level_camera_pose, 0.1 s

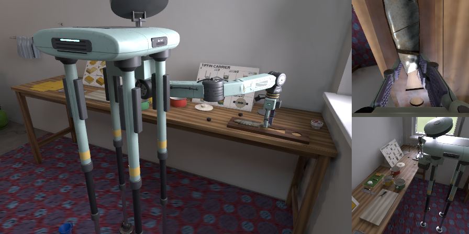R 506 501 1089, 0 100 0, 57 0 82, 38. Base. Camera 548, 1 40 92, 100 -2 0
R626625522500600500557500582038 B500500500

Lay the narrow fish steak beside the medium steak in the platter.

R626627522500600500557500582034
